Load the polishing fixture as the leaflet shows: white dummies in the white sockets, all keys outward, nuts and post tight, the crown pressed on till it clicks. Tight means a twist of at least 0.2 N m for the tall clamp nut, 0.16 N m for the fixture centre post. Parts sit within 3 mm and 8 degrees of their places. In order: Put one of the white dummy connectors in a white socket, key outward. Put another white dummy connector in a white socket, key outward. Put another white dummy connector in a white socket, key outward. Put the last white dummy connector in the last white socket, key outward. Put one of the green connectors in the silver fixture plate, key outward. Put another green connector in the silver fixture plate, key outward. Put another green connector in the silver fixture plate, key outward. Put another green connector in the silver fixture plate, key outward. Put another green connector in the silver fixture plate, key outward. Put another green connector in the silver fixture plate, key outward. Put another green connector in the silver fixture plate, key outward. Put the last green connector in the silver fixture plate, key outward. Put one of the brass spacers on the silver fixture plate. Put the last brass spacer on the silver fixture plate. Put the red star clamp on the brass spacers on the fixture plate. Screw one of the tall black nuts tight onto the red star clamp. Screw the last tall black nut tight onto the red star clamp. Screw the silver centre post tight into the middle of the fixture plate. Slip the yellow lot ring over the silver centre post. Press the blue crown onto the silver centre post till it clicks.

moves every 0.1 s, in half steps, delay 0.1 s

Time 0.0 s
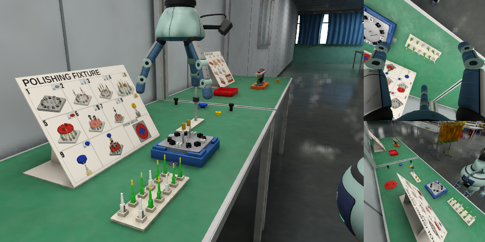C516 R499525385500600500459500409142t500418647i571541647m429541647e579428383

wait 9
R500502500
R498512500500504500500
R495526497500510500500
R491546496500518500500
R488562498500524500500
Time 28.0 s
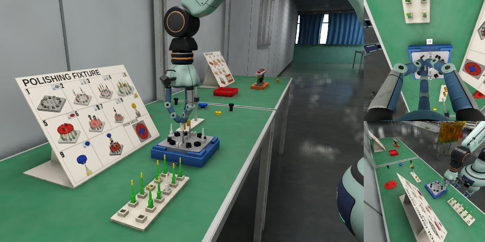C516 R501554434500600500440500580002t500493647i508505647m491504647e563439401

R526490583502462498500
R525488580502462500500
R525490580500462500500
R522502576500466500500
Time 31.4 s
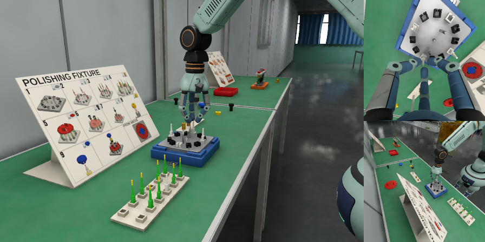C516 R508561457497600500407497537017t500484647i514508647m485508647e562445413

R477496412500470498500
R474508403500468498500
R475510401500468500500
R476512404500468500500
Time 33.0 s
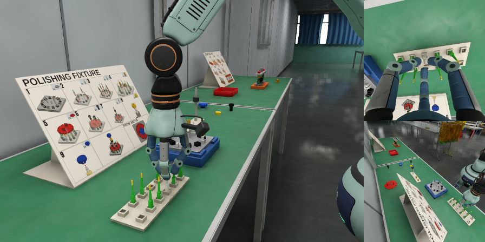C516 R491575385500600500410500457017t500484647i515508647m485508647e548447384

R500506502
hold
R500500500
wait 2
R500508502
R499516504t500502499i498499499m502499499
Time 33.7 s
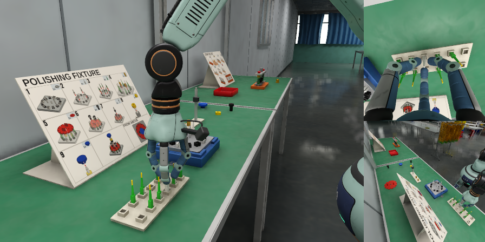C516 R491576386500600500410500457017t500484647i515508647m485508647e548447385

R497516504t500504498i495497497m506497497
R498512502t500503500i496498500m504498500
Rt500502499i496498498m504498498
Rt500501499i498499499m502499499
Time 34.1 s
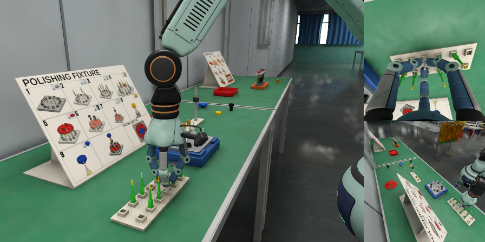C516 R491579386500600500410500457010t500487646i511506646m489506646e546449385

Rt500501500i499499500m501499500
Rt500502500i498499500m502499500
Rt500502502i499499502m501499502
Rt500503501i498499501m502499501
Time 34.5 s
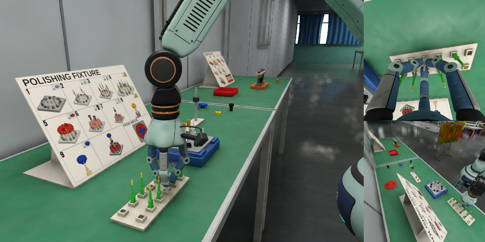C516 R491579386500600500410500457005t500489646i509505645m491505645e546449385

Rt500503501i497499501m503499501
Rt500501500i500501500m504498500
Rt500503499i497498498m504498498
Rt500503498i495497497m504497497
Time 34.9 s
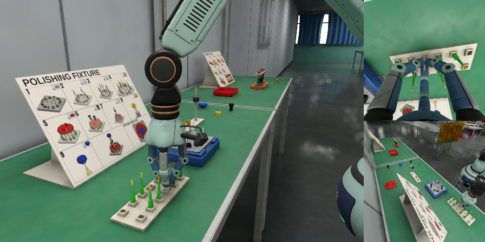C516 R491578386500600500410500457004t500490647i509505647m492505648e546449385

hold
hold
Ri496498498
hold
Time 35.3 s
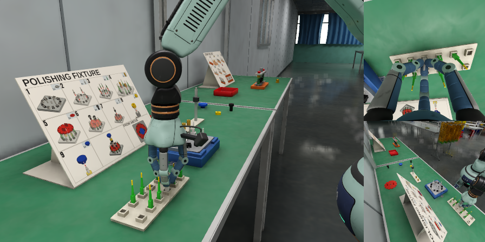C516 R491579386500600500410500457002t500490647i508505646m492504647e546449385

hold
R500484500
R500464502500498500500
R501442506500494500500
R502432513500490500500
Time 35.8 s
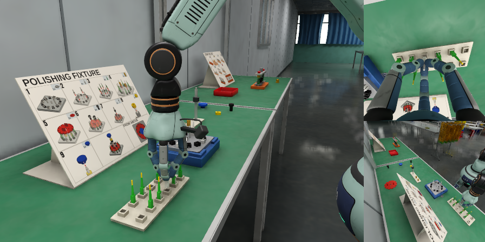C516 R491571387500600500411499455002t500490647i508505646m492504647e550445385

R503446525500480500500
R503470535500468500500
R502484539500464498500
R504490540500464498500
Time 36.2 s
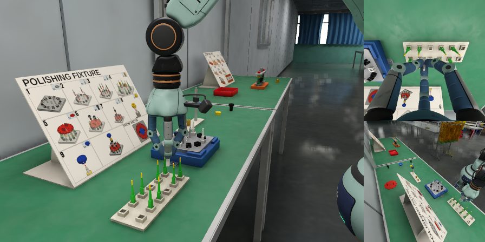C516 R491563394500600500422499437002t500490647i508505646m492504647e555441387

R506490540500464500500
R504488540500464500500
R506488542502464500500
R506490542502464500500
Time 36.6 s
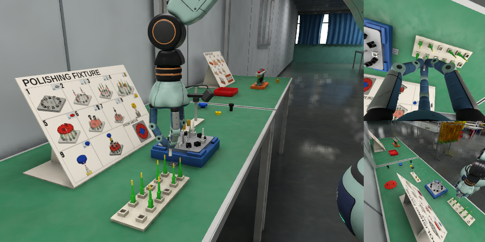C516 R493560403500600500442499418002t500490647i508505646m492504647e557440390

R508490542500462500500
R508490544500464500500
R506488544502464500500i497497498m504498498
R504488542502464500500
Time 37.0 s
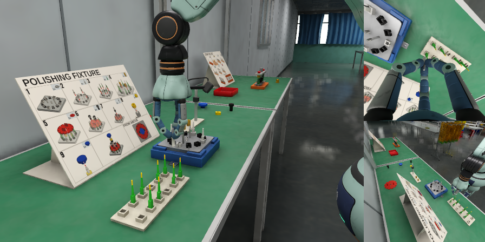C516 R494558412499600500467500405002t500490647i508504646m492504647e559440394

R506488540500464498500
R506488540500464498500
R504488542500464500500
R506488542500464500500
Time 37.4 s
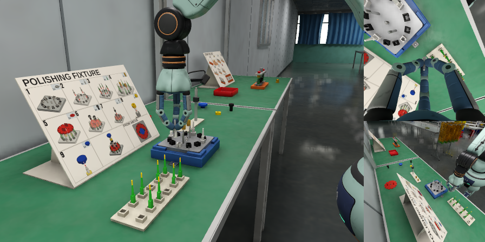C516 R495555421500600500495500400002t500490647i508504646m493504647e560440397

R506488540502464500500
R506488542502462500500
R506488540500462500500
R506492540500464500500
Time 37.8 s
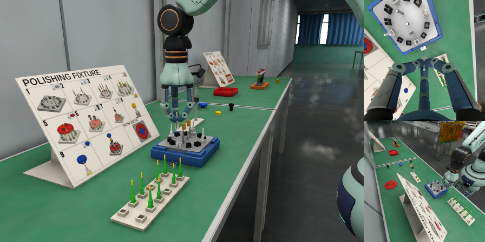C516 R497553430500600500523500403002t500490647i508504646m493504647e561440400

R504502540500466500500
R504514533500470500500
R504526521502482500500
R503532507502494500500
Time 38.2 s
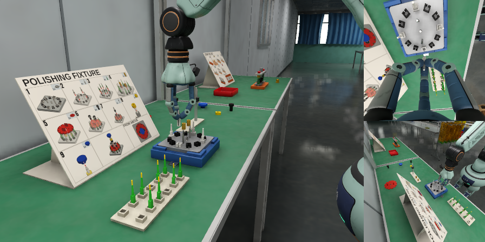C516 R497555438500600500543500410002t500490647i508504646m493504647e560442403

R502524500
hold
hold
hold
hold
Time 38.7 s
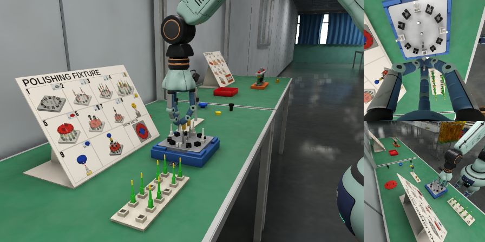C516 R498558438500600500543500410002t500490647i508504646m493504647e558443404

R498514498
R499528496502498500500
R499536496
R501534496502498500500
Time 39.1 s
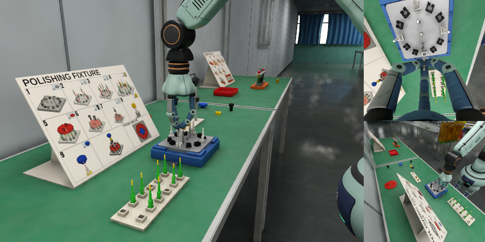C516 R497563437500600501544501410002t500490647i508504646m493504647e556445404

R498524500502500502500
R498516500i496499498m503497498
R500514500
R500514500
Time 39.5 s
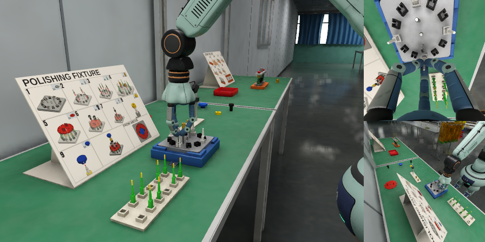C516 R497567437499600502544502410002t500491646i508504646m493504646e555447405

R502514502
R502518500
hold
hold
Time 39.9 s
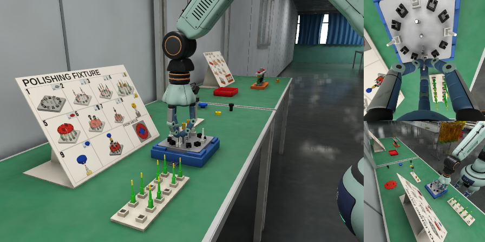C516 R497568437498600502544502410002t500490646i509504646m494503645e555447405

R498502498
R498488498
R498470500
R500456500i496497498m504499498
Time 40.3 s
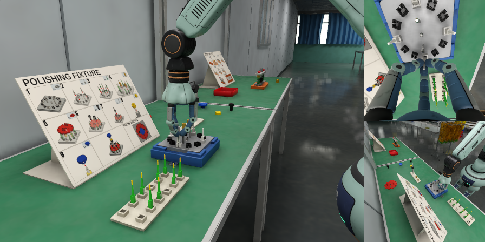C516 R497565437499600502544502410003t500490647i508505646m493503646e556445404

R502452500
R500452500
R500458500
R500466500
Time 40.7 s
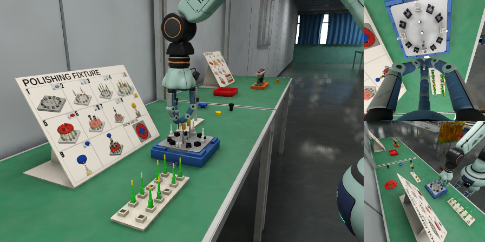C516 R497555437499600502544502410003t500490647i509504646m493504646e560441402

R500482500
hold
hold
R500500500
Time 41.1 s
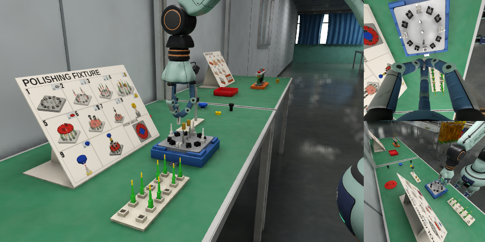C516 R497552437499600502544502410003t500490647i509504646m493504646e561441402

hold
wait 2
R498514500504502499500
R498530498507504497500
R498542498511506496500
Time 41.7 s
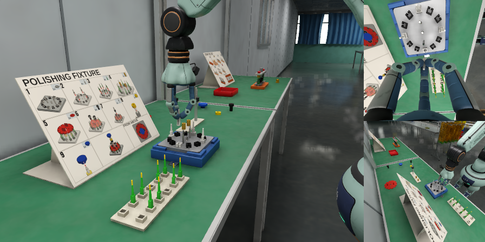C516 R497556437500600504542504410003t500490647i509504646m493504646e560442402

R500548500513506496500
R500544500511506498500
R500536500507504497500
R500526500504502499500
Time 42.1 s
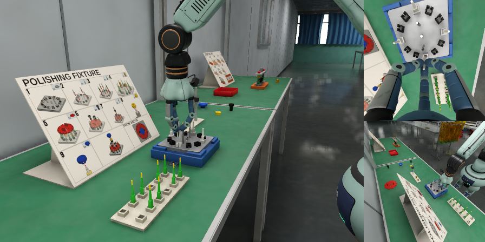C516 R497565437503599511539509408003t500490647i509504646m493504646e555445402

R498518500
R500514498
R502512500m503497498
R500512500
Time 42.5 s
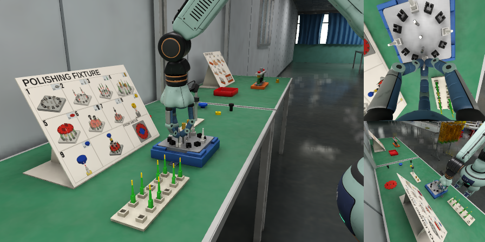C516 R497568437503599512538510408003t500490647i509504646m493504646e553447403

R500512500
hold
hold
R500500500
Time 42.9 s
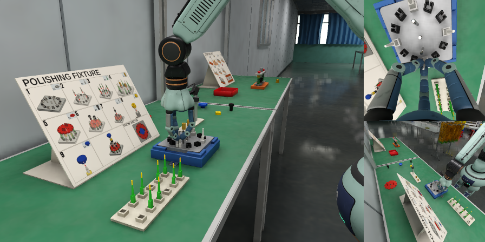C516 R497570437503599512538510408003t500490647i509504646m493503646e553448403

hold
Rt500502499i497498498m503498498
Rt500501500i499499500m501499500
Rt500499500i501501500m499501500
Rt500497500i503502500m497502500
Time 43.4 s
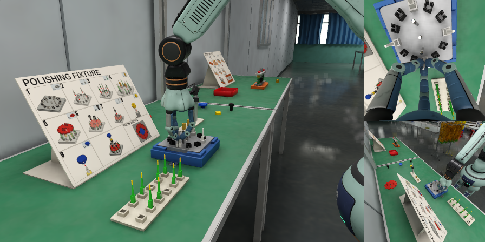C516 R497570437503599512538510408003t500489647i509505647m493504646e553448403

R500498500t500495500i505503500m495503500
R500484500t500494500i505503500m494504500
R500470498t500496499
R500458482498500500500
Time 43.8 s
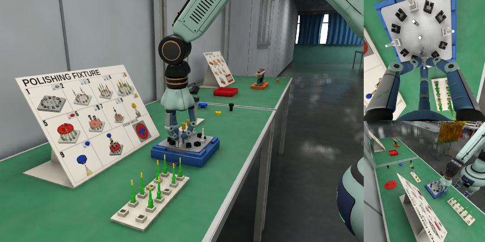C516 R497568437503599512538510408014t500484647i513507646m488507646e554446402

R498456461496498499500
R496476438494496501500
R494502417492494500500
R492518409492494500500
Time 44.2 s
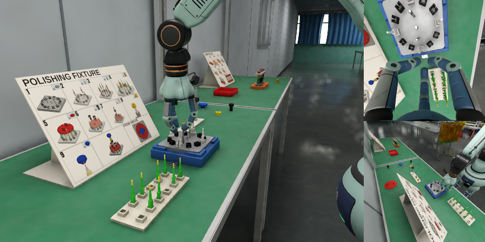C516 R497561427502600509540508409017t500483646i515508647m486508646e557442397

R490522404491494502500
R494520405491494502500
R498520410491494502500
R499530424492496500500
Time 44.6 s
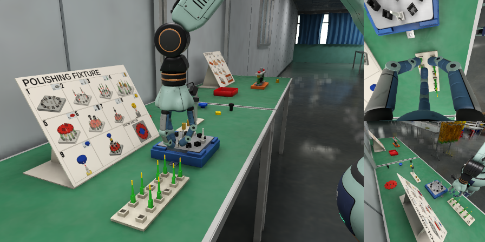C516 R495565406500600504545503411018t500483646i515508647m486508646e555442390

R497542442494496501500
R496544469496498501500
R498536487t500501501
R500520498
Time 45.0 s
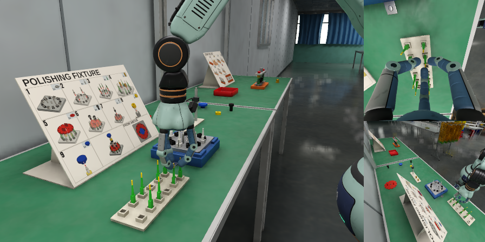C516 R495574395500600500546500411018t500483646i515508647m486508646e550445388

R500508500
hold
hold
hold
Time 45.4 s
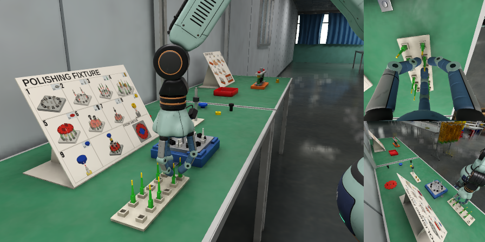C516 R494576395500600500546500411017t500484647i515508647m486508646e550446389

R500506500
R498512498t500504500i496498500m503498501
R498512498t500504498i496498498m503498498
R498510500t500503500i497498500m503498500
Rt500503498i497498498m504498498
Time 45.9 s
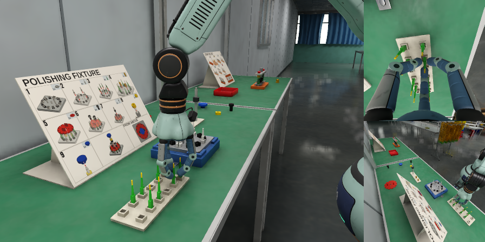C516 R494578395500600500546500411010t500487646i512507646m488507646e548447389

Rt500500501i499500501m500500501
Rt500502499i497499499m502499499
Rt500503501i498499501m502499501
Ri497498501
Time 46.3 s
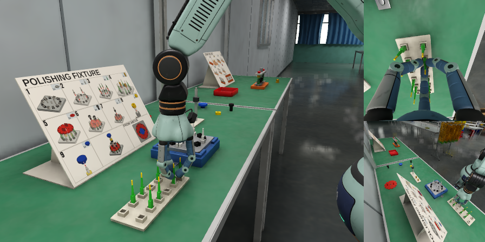C516 R494578395500600500546500411007t500489646i510506646m490506646e548448389

Rt500503501i497498501m503499501
Rt500503500i498499500m502499500
Rt500503498i496498497m504498497
hold
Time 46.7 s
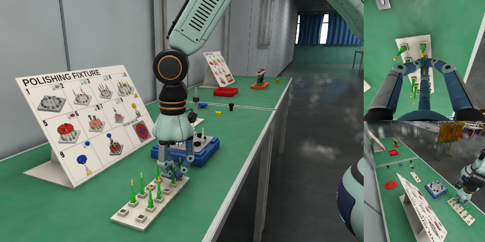C516 R494578395500600500546500411003t500492647i509505647m491505647e548447389

hold
Rm503498498
R500498500
R500482500
R500462500
